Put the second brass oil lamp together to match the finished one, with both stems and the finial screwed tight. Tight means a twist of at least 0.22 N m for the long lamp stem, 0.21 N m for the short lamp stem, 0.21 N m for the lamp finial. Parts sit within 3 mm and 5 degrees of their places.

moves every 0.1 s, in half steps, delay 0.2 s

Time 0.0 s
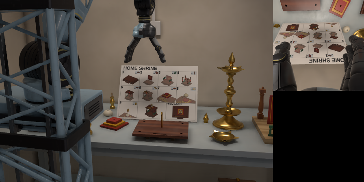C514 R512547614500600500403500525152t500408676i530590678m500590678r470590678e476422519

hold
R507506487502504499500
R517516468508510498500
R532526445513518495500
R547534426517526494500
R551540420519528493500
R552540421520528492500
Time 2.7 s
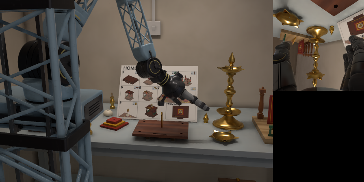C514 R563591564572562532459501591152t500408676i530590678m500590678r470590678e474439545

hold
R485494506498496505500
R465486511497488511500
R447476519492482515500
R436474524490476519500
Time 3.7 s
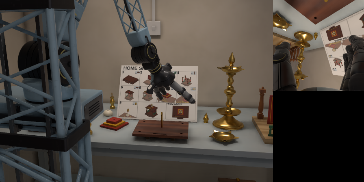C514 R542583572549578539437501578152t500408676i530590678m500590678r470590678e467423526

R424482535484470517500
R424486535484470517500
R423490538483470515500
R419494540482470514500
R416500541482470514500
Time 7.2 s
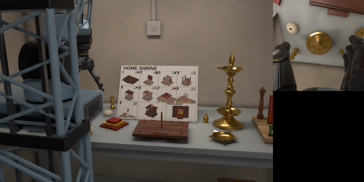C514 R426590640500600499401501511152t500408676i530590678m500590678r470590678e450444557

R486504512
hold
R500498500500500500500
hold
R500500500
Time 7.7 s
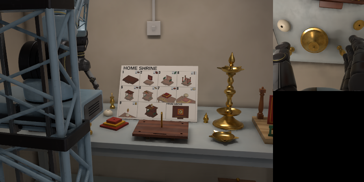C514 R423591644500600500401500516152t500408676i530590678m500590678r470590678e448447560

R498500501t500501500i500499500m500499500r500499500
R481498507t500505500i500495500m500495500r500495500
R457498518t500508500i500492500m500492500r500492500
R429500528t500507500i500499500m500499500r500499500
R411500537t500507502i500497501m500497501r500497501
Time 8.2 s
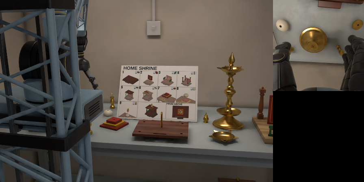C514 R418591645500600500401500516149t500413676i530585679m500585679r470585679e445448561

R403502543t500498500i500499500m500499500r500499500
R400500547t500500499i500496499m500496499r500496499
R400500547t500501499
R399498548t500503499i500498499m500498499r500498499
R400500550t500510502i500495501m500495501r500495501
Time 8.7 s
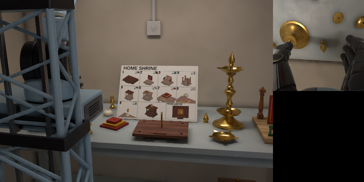C514 R394591656500600499401500516141t500416676i530581678m500581678r470581678e431457569

R400500550t500499499i500499500m500499500r500499500
R401500549t500501500i500498500m500498500r500498500
R402502546t500497499i500501500m500501500r500501500
R408520548
R417538548
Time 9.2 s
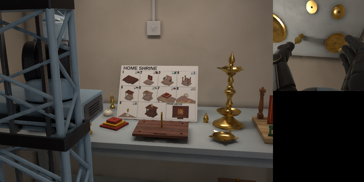C514 R368591669500600499401501516135t500419676i530578678m500578678r470578678e415473576

R433554544
R444558536
R459548526
R471534517
R485516510
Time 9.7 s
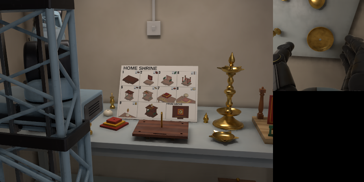C514 R351603678501600499401501516138t500418676i530579678m500579678r470579678e401498582

R495506503
hold
hold
hold
hold
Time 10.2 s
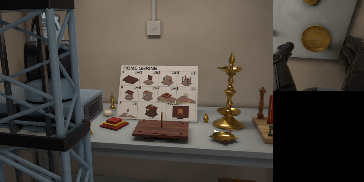C514 R349605680500600500401500516138t500418676i530579678m500579678r470579678e399501582

R509516504t500501500
R517534507t500506501i500498501m500498501r500498501
R518550509t500502500i500499500m500499500r500499500
R512550505t500502500
R504550500t500508502i500496501m500496501r500496501
R501546497t500517503i500492502m500492502r500492502
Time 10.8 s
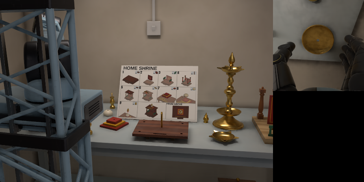C514 R351612681500600500401500516133t500422677i530578679m500578679r470578679e400507584

R499530498t500517502i500491501m500491501r500491501
Rt500494498i500503499m500503499r500503499
Rt500486497i500506498m500506498r500506498
Rt500485496
Rt500498498i500501499m500501499r500501499
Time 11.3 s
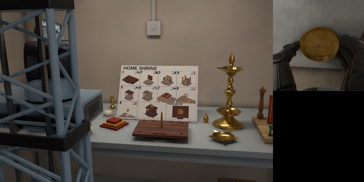C514 R352620681500600500401500516120t500430678i530573679m500573679r470573679e400511584

R502500499t500506500i500496500m500496500r500496500
Rt500509500i500495500m500495500r500495500
Rt500505500i500495500m500495500r500495500
Rt500501500i500495500m500495500r500495500
Ri500495500m500495500r500495500
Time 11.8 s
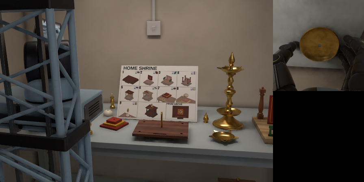C514 R352620681500600500401500516121t500428676i530573678m500573678r470573678e400511584

Rt500501500i500495500m500495500r500495500
Rt500502500i500495500m500500501r500495500
Rt500503500i500495500m500501500r500495500
Rt500504500i500495500r500495500
Rt500504500i500495500r500495500
Rt500504500i500495500r500495500
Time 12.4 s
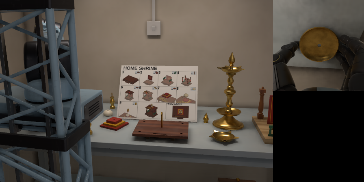C514 R352620681500600500401500516116t500430676i530564678m500570678r470564678e400511584

Rt500504500i500495500r500500501
Ri500495500r500501500
Rt500501500i500499500m500498500r500497500
Rt500507501i500496501m500495501r500494500
Rt500513501i500493500m500493501r500492500
Rt500514501i500492500m500493501r500492500
Rt500515500i500491500m500493500r500491500
Ri500491500m500492500r500490500
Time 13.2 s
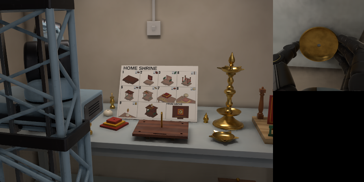C514 R352620681500600500401500516108t500435676i530558678m500567678r470560678e400511584

hold
Ri500491500
hold
hold
R502498499t500510500i500493500m500495501r500492500
R504494498t500504500i500496500m500497500r500495500
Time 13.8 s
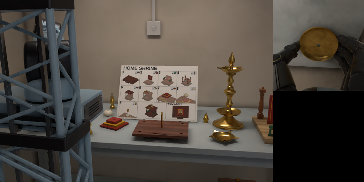C514 R351619681501600500401501516105t500438676i530557678m500566678r470559678e399511584

R505490497
R505488497t500504500i500496500m500496500r500495500
R504486498t500505500i500495500m500496500r500495500
R504486498t500506500i500495500m500495500r500495500
Rt500497500i500499500m500499500r500499500
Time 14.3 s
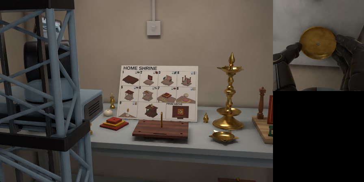C514 R352617680500600500401500516092t500445676i530551678m500560678r470552678e400507584

Rt500499500i500497500m500497500r500497500
Rt500502500i500495500m500495500r500495500
R500498500t500505500
Rt500505500i500495500m500495500r500495500
Rt500505500i500495500m500495500r500495500
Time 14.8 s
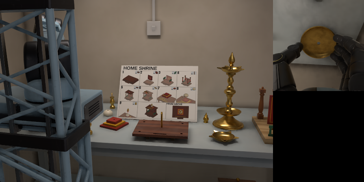C514 R353616680500600500401500516084t500447676i530545678m500554678r470546678e401506584

Rt500505500i500495500m500495500r500495500
Rt500505500i500495500m500495500r500495500
R499498498t500505500i500495500m500495500r500495500
Rt500505500i500495500m500495500r500495500
Rt500505500i500495500m500495500r500495500
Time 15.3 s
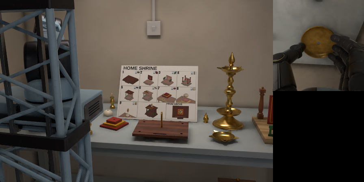C514 R353616680500600500401500516071t500454676i530538678m500547678r470539678e401506584

Rt500505500i500495500m500495500r500495500
Rt500505500i500495500m500495500r500495500
Rt500505500i500495500m500495500r500495500
Rt500505500i500495500m500495500r500495500
Rt500505500i500495500m500495500r500495500
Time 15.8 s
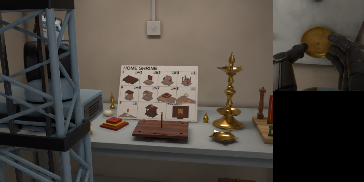C514 R352615680500600500401500516057t500460676i530531678m500540678r470532678e401506583

Rt500505500i500495500m500495500r500495500
Rt500500499i500507500m500498500r500506500
Rt500495500i500512500m500503500r500511500
Rt500491500i500515500m500507500r500514500
Rt500489500i500513500m500510500r500513500
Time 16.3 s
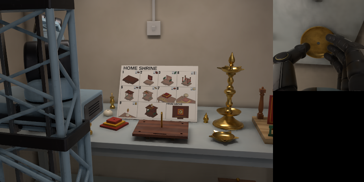C514 R352615680500600500401500516049t500463676i530532678m500536678r470533678e401506583

Rt500488500i500512500m500511500r500512500
Rt500488500i500512500m500511500r500512500
Rt500488500i500512500m500511500r500511500
Rt500488500i500512500m500511500r500511500
Rt500487500i500511500m500512500r500511500
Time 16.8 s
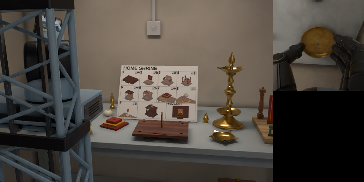C514 R352615680500600500401500516081t500447676i530552679m500551678r470552678e401506583

Rt500487500i500511500m500512500r500512500
Rt500488500i500511500m500512500r500512500
Rt500488500i500511500m500511500r500511500
Rt500487499i500511499m500511499r500511499
Rt500490499i500511499m500510499r500511499
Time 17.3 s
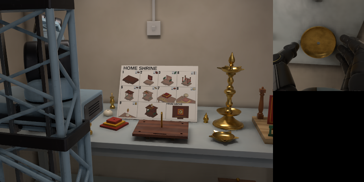C514 R352615680500600500401500516117t500430676i530569679m500570679r470570679e401506583

Rt500492500
Rt500495500m500504500r500504500
hold
hold
hold
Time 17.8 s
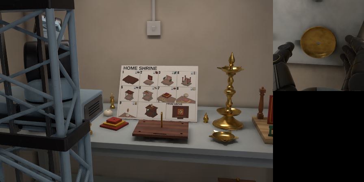C514 R352615680500600500401500516139t500418676i530580678m500580678r470580678e401506583

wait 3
R503510501
R503520501501500502500
R503528501
R501524502501500502500
R500516500501500502500
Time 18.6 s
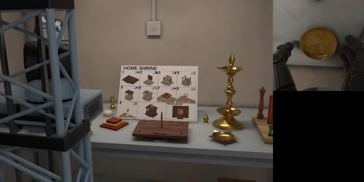C514 R353619680500600500401500516139t500418676i530580678m500580678r470580678e401508584

hold
R502500499
hold
hold
hold
R501502502t500505500i500496500m500496500r500496500
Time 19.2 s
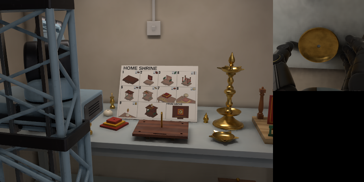C514 R353621680499600501401499516139t500418676i530580678m500580678r470580678e401509584

R502504504t500506500i500495500m500495500r500495500
Ri500495500m500495500r500495500
Ri500495500m500495500r500495500
Rt500503500i500495500m500495500r500495500
Rt500504500i500494500m500495500r500495500
Rt500504500i500494500m500495500r500495500
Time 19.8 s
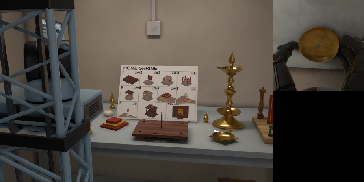C514 R353621681499600500401499516127t500422675i530572678m500572678r470573678e401510584

Rt500505500i500494500m500495500r500495500
Rt500505500i500494500m500495500r500494500
Rt500505500i500494500m500494500r500494500
Rt500505500i500494500m500499500r500494500
Rt500506500i500494500r500494500
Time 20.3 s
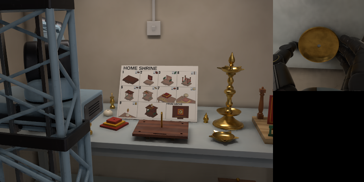C514 R353621681499600500401499516117t500427675i530564678m500567678r470564678e401510584

Rt500506500i500494500r500494500
Rt500506500i500494500r500494500
Rt500503501i500494501r500499500
R500498500t500501501i500494501
R500494500t500505501i500498500m500498500r500498500
R499488498t500510501i500497500m500495500r500495500
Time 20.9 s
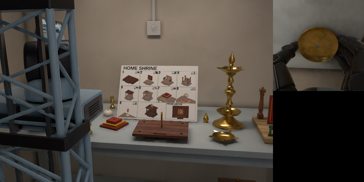C514 R353621681499600500401499516112t500431675i530558678m500567678r470559678e401510584

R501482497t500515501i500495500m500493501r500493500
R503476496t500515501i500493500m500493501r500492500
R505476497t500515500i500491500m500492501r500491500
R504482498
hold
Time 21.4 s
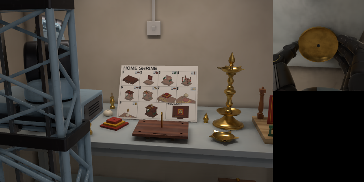C514 R353618680499600501401499516109t500433676i530558678m500565678r470559678e402506584

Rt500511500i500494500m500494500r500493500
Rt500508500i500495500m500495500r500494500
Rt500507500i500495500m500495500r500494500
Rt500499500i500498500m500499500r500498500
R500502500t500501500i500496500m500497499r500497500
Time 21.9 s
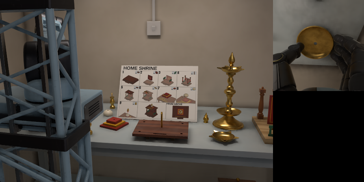C514 R353617680499600501401499516082t500450676i530547678m500555679r470547678e402505584

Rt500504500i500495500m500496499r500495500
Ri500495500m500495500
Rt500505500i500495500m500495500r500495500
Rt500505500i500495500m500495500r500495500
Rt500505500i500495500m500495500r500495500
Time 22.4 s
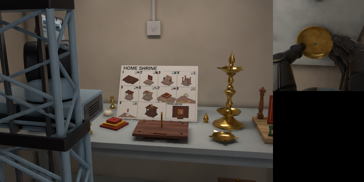C514 R353617680499600501401499516072t500454676i530541678m500550678r470542678e402505584

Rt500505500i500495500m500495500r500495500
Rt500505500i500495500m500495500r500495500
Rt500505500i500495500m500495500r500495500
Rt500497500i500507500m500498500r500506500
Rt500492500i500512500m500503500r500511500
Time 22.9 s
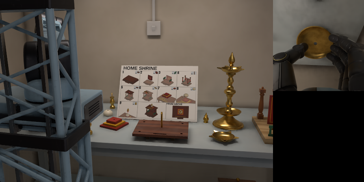C514 R353617680499600501401499516059t500461676i530533678m500543678r470534678e402505584

Rt500488500i500514500m500507500r500514500
Rt500488500i500513500m500510500r500513500
Rt500488500i500512500m500511500r500512500
Rt500488500i500512500m500511500r500511500
Rt500488500i500511500m500511500r500511500
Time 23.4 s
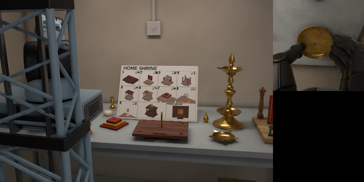C514 R353617680499600501401499516076t500450676i530549678m500549678r470549678e402505584

Rt500488500i500511500m500511500r500511500
Rt500487500i500511500m500511500r500512500
Rt500487500i500512500m500511500r500512500
Rt500486500i500512500m500512500r500511500
Rt500488500i500511500m500512500r500511500
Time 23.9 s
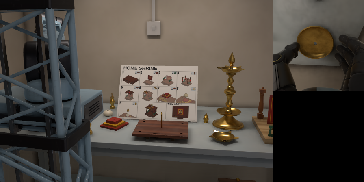C514 R353617680499600501401499516111t500432676i530566678m500566678r470567678e402505584

Rt500490500i500508500r500508500
Rt500494499
hold
Rt500500499
hold
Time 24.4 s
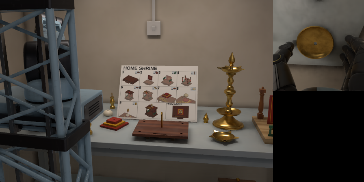C514 R353617680499600501401499516138t500418676i530580678m500579678r470580678e402505584

hold
R506502499
R513506500
R516510501
R513514500499500498500
R506516499
